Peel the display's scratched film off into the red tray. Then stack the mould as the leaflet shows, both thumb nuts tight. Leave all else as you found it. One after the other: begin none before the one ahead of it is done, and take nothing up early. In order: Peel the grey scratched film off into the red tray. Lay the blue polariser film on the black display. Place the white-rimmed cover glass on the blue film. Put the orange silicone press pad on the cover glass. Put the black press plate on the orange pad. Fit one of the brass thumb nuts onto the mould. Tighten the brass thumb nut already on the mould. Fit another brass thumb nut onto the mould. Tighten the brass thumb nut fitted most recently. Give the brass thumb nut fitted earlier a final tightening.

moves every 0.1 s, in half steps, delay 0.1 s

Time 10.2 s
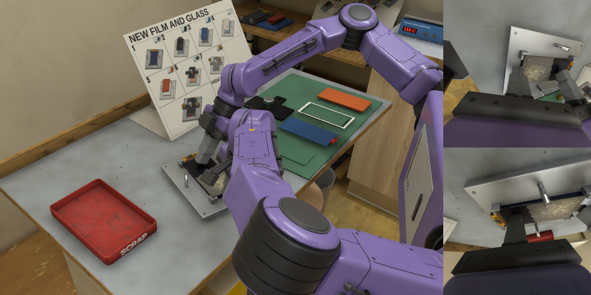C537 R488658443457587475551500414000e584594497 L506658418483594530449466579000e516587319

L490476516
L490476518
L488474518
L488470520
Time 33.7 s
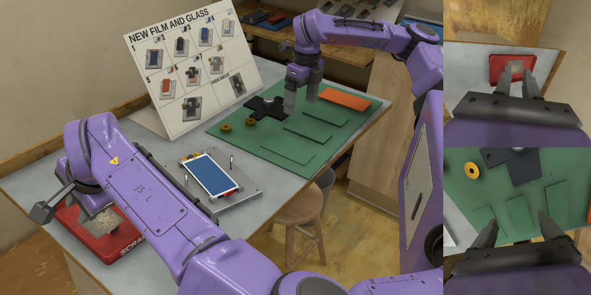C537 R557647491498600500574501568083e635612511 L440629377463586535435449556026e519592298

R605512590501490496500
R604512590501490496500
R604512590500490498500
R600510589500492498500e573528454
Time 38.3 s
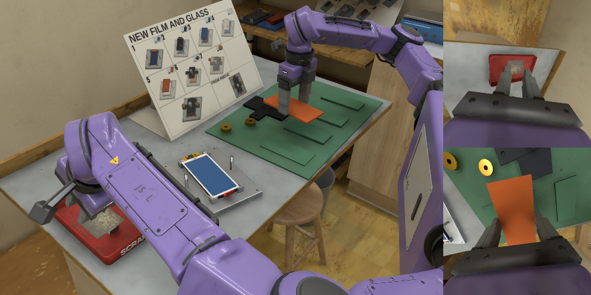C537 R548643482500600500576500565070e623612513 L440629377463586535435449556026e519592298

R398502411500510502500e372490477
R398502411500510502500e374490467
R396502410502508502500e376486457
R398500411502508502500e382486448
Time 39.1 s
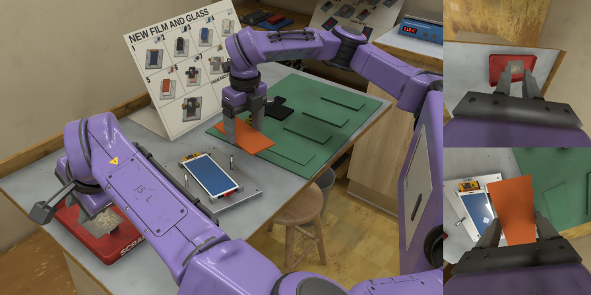C537 R513644450501600500582499557070e580607499 L440629377463586535435449556026e519592298

R406514423501508504500e418502417
R419526431501508504500e430510424
R442538455e454520449
R466542476e473524472
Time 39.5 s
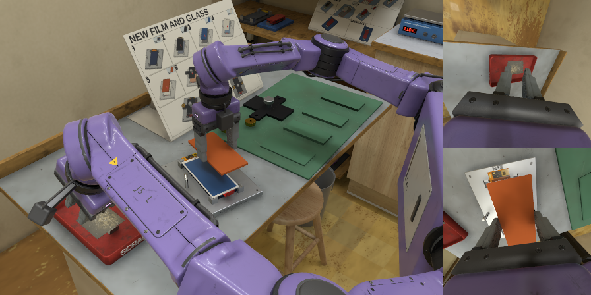C537 R498646436501600500585499552070e565607485 L440629377463586535435449556026e519592298

R485532493
hold
hold
hold
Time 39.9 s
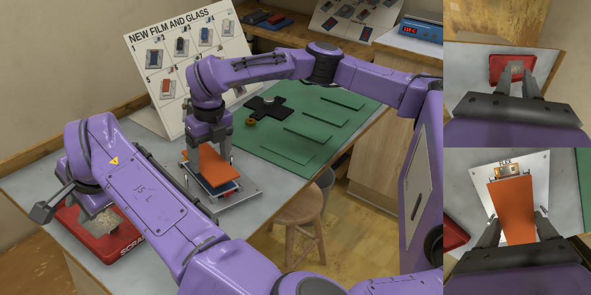C537 R495651435500600500586500552070e562610481 L440629377463586535435449556026e519592298

hold
R499512504
R499526504
R500534502
R500534498
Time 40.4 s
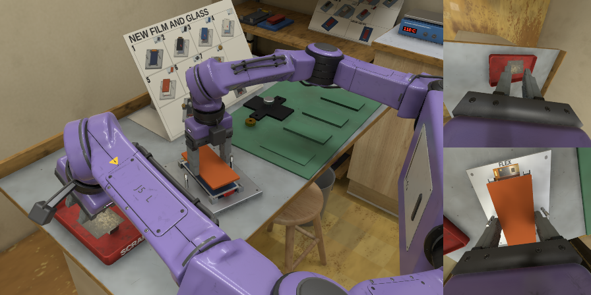C537 R495654435500600500586500552070e562611481 L440629377463586535435449556026e519592298

R500528498
R500520500
R500510500
hold
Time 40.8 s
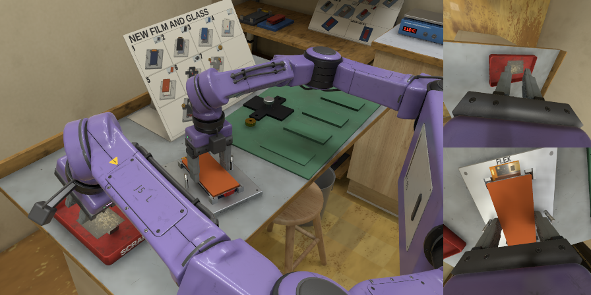C537 R495659435499600500586500552070e562613482 L440629377463586535435449556026e519592298

hold
R500500500
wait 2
R500500500500500500514
R500500500500500500508
hold
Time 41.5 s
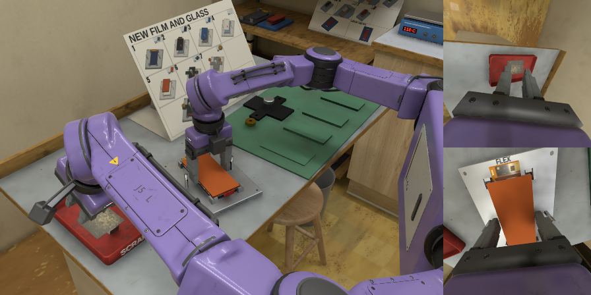C537 R495659435500600500586500552085e562614482 L440629377463586535435449556026e519592298

hold
R500486500
R500464500e497486495
R504434509500498500500e504470501
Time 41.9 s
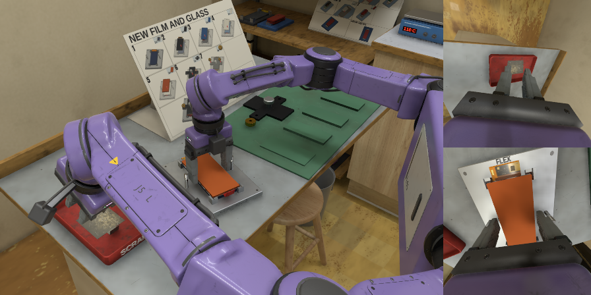C537 R495659435500600500586500552078e562613482 L440629377463586535435449556026e519592298

R511412525e512456509
R528416553500494500500e530458531
R546446583500490500500e551478558
R557478606500488500467e568500576
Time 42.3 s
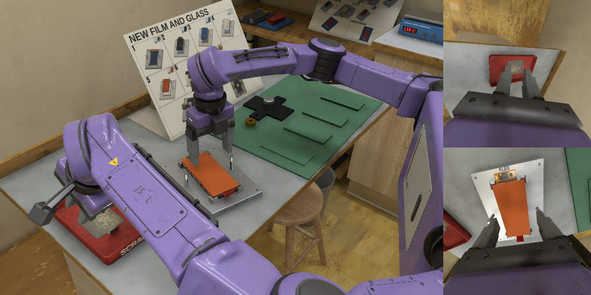C537 R496646438499600500585500553078e564607483 L440629377463586535435449556026e519592298

R562498620500486498500e581514581
R564506622500486498500e583520573
R563508624500486498500e584520565
R564506622500486498500e589520560
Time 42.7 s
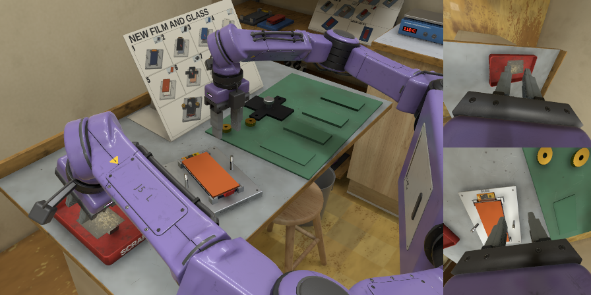C537 R506643458499600500580501560045e577608497 L440629377463586535435449556026e519592298

R565506624500486498500e587518551
R567508625500486498500e590520546
R569512625500486498500
R569510625500486498500
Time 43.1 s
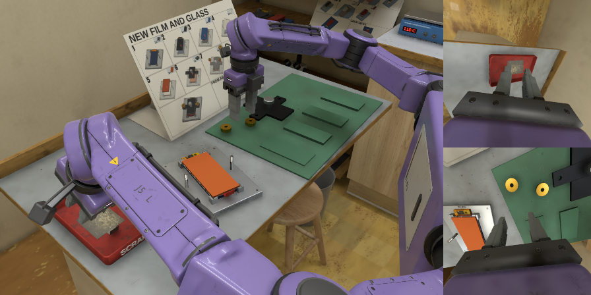C537 R517644479499600500575501566045e592612506 L440629377463586535435449556026e519592298

R569510625500486498500
R569506625500486500500
R568506623500486500500e577514514
R559506609502488500500e561514509
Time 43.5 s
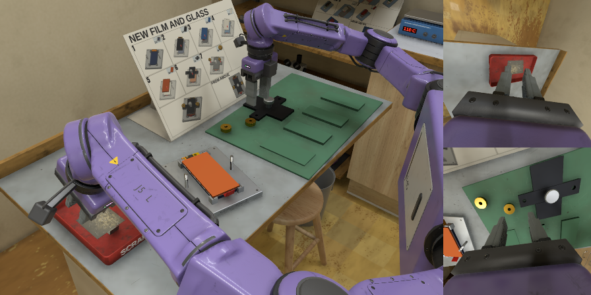C537 R529646501499600500569501572045e608614511 L440629377463586535435449556026e519592298

R545506585502492498500
R529504555502494498500
R515502528
R506500509
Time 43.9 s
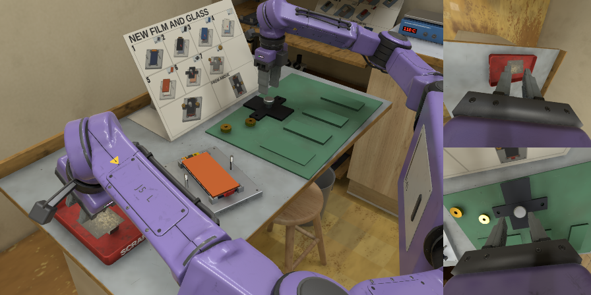C537 R537647517499600500565500576045e616616513 L440629377463586535435449556026e519592298

R502500502500500500500
hold
hold
R500516498
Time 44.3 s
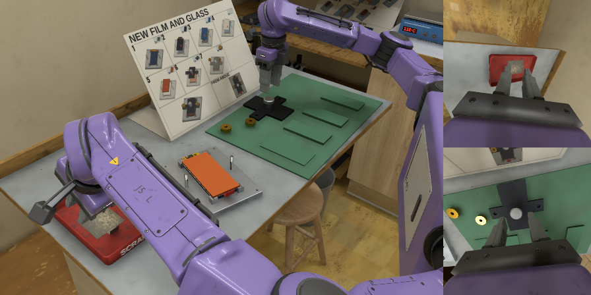C537 R538647518500600500564500577045e617616513 L440629377463586535435449556026e519592298

R500534498
R501548496
R498550498
R498546498
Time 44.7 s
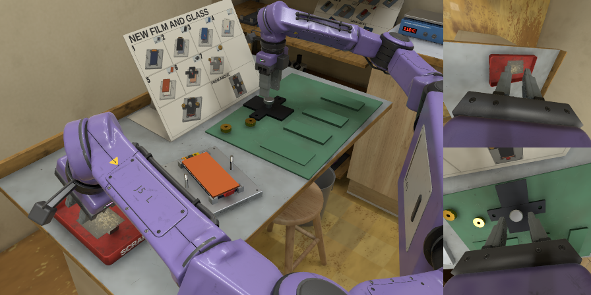C537 R538652518500600500564500577045e618617513 L440629377463586535435449556026e519592298

R499538496
R501526496
R500512498
hold
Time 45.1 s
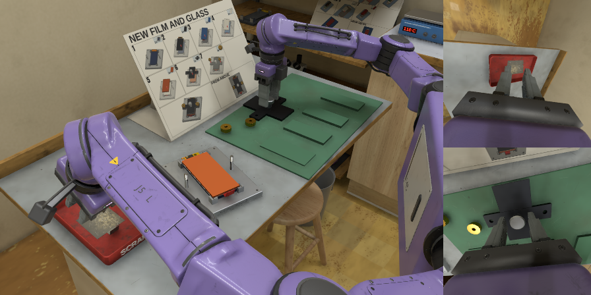C537 R538659517500600500564500577045e619619513 L440629377463586535435449556026e519592298

hold
R500500500500500500477
hold
hold
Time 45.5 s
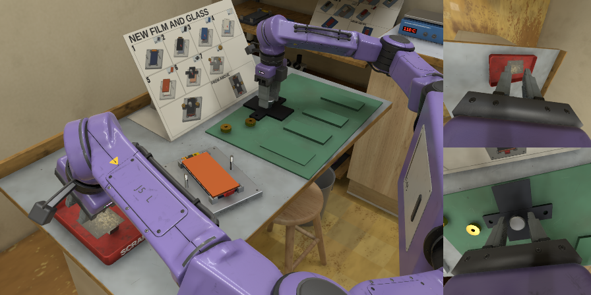C537 R538659517500600500564500577031e619619513 L440629377463586535435449556026e519592298

hold
R500496500
R500476500
R498450498
R494420491
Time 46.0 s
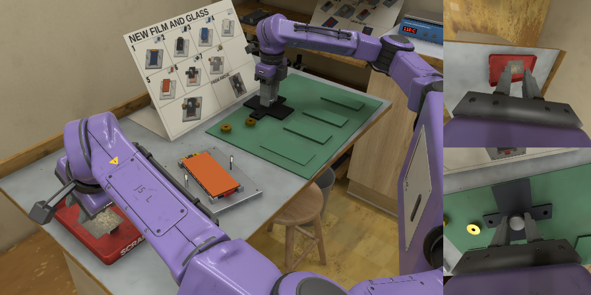C537 R538657517500600500564500577031e619618513 L440629377463586535435449556026e519592298

R489404477500502500500
R476412450500504500500e456478497
R461432422500508500500
R448460399500512500500
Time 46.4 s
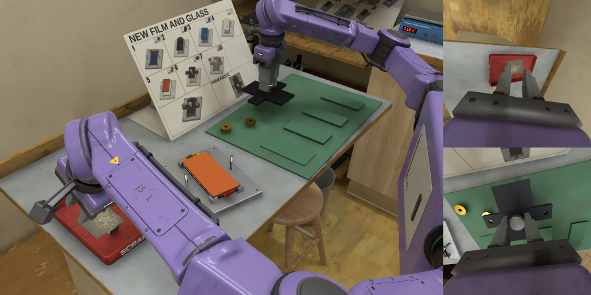C537 R535643512500600500566500576031e615615512 L440629377463586535435449556026e519592298

R440480389500512500500
R437492384500514500500
R437496384500514500500
R437498382500514500500e418488470
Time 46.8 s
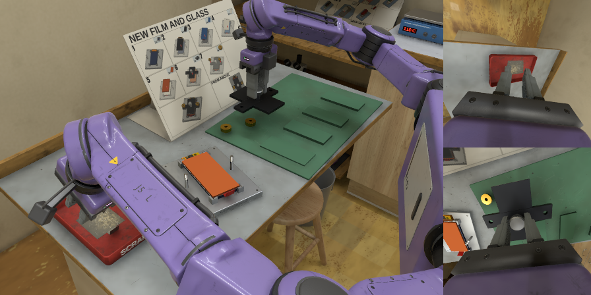C537 R525639493500600500571500570031e603611510 L440629377463586535435449556026e519592298

R438498380500512502500e417490466
R438498380500512502500e415490459
R437496382500514502500e416484453
R437498382500514500500e416482445
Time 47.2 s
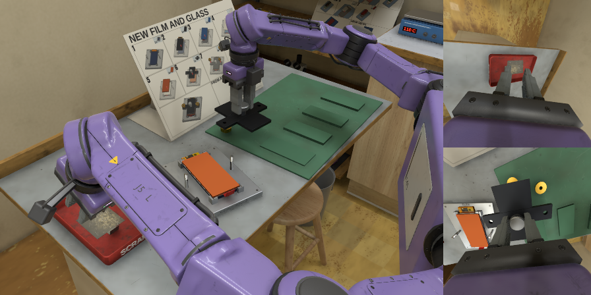C537 R514639473500600500577500564031e589609504 L440629377463586535435449556026e519592298

R437496382500514500500e417482437
R437496382500514502500
R440496381500514502500
R441502385500512502500
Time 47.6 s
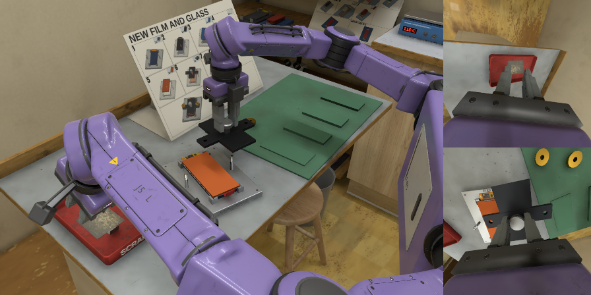C537 R503639453500600501582500557031e574606494 L440629377463586535435449556026e519592298

R447510395500512502500e437496423
R461524424e454514445
R479536457
R491530484
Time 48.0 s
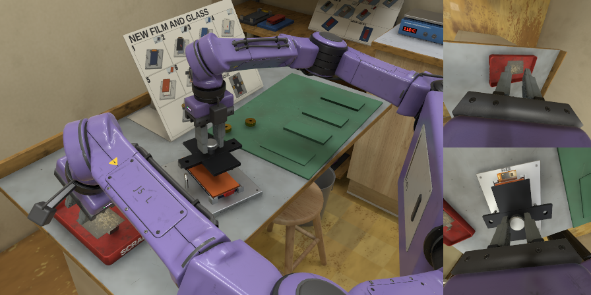C537 R495642436500600501585500552031e563604481 L440629377463586535435449556026e519592298

hold
hold
R500498500500502500500
R500498500
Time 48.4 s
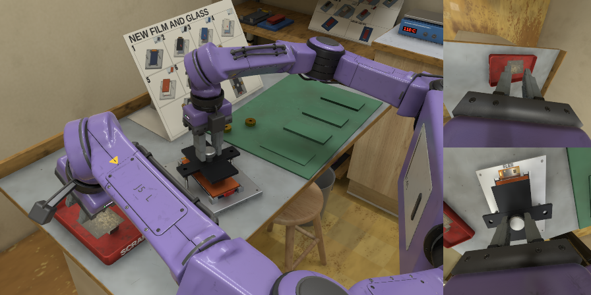C537 R495645435499600500585500552031e562607480 L440629377463586535435449556026e519592298

hold
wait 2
R502502500
R502508502
R502516502
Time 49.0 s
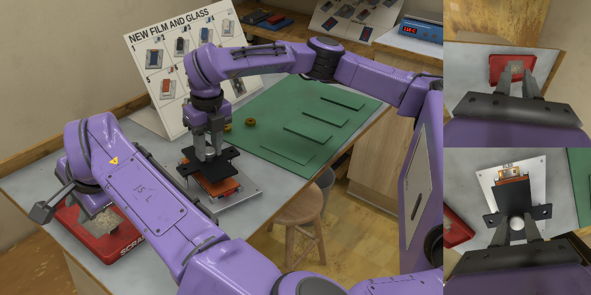C537 R494645435500600500586500551031e562607480 L440629377463586535435449556026e519592298

R502520502
R502526500
R502528500
R500526500
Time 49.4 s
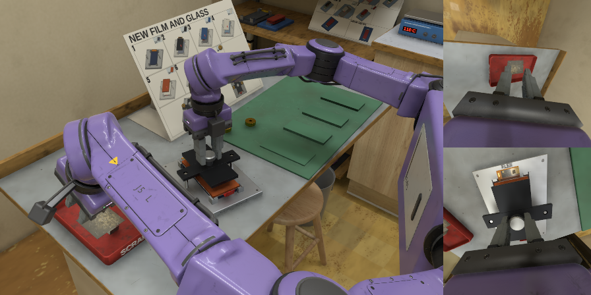C537 R495649435500600500586500551031e562608481 L440629377463586535435449556026e519592298

R500522500
hold
R500504500
hold
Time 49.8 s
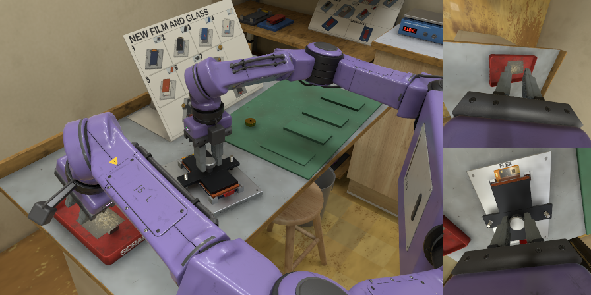C537 R495653435500600500586500551031e562610481 L440629377463586535435449556026e519592298

hold
R500502500500500500515
hold
hold
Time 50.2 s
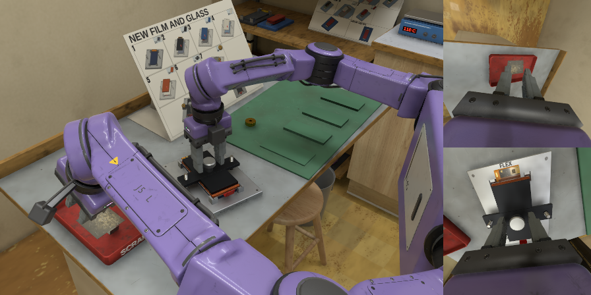C537 R494653435500600500586500551046e562611481 L440629377463586535435449556026e519592298

hold
R500488500
R502470502e498488498
R504452517500494500500e507482506
R511446543500482500500e516482520
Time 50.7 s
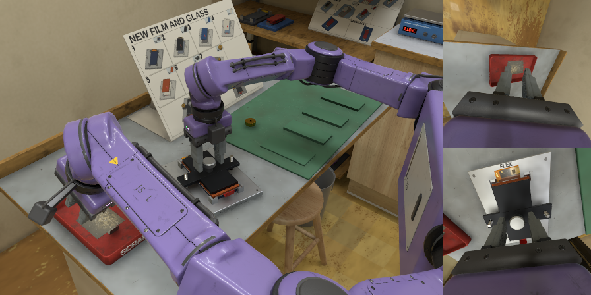C537 R494652435500600500586500551046e562610481 L440629377463586535435449556026e519592298

R517460575500470500503e531494537
R521482603500462500500e540512552
R524506618500456500494e547528557
R525516622500454498500e549534556
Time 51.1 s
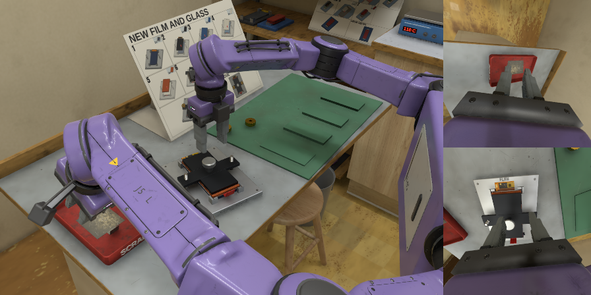C537 R497644446499600500577500563049e566609486 L440629377463586535435449556026e519592298

R525520620500454498500e547536549
R526518618500454500500e548534545
R526518618500454500500e548534541
R526518616500456500500e546532534 Le500502498
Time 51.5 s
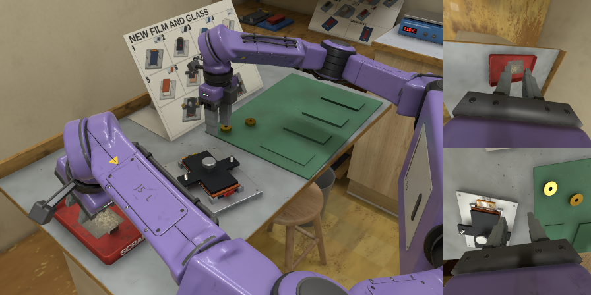C537 R501647467500600500557501582044e575615496 L440629377463586535435449556026e519592298

R523516603502462500500
R518514579502470500500
R512510550502480500500
R505504524
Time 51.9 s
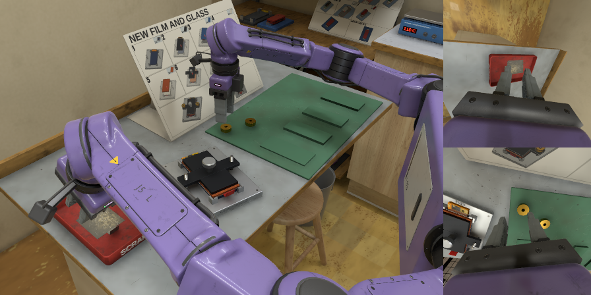C537 R504650485499600500536501593044e582620501 L440629377463586535435449556026e519592298

R502502509
hold
hold
R500518498
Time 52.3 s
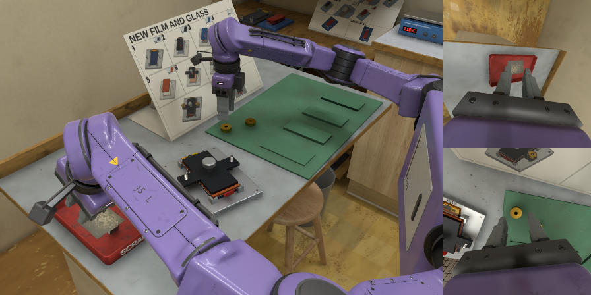C537 R505651489499600500532500595044e583620502 L440629377463586535435449556026e519592298

R501536496
R501550494
R499552494e502532498
R499546496
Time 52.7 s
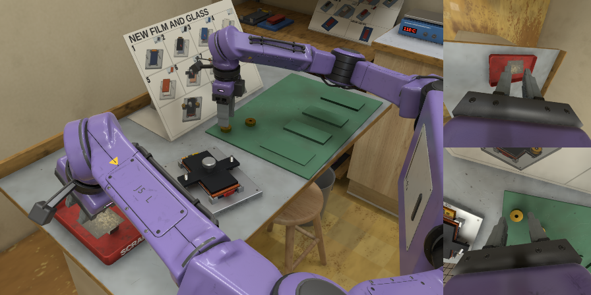C537 R505657488499600500532500595044e584623502 L440629377463586535435449556026e519592298

R498538498
hold
R500510500500500500473
hold
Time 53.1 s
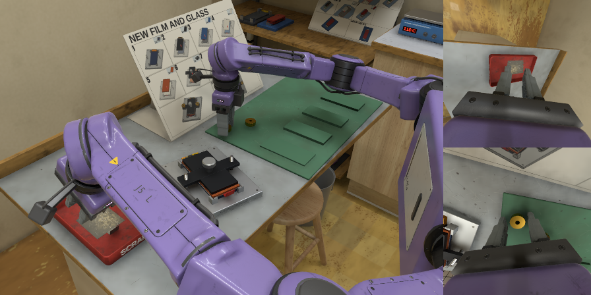C537 R505663488499600500532500595044e584627502 L440629377463586535435449556026e519592298

hold
hold
R500496498
R500478498
R498454498
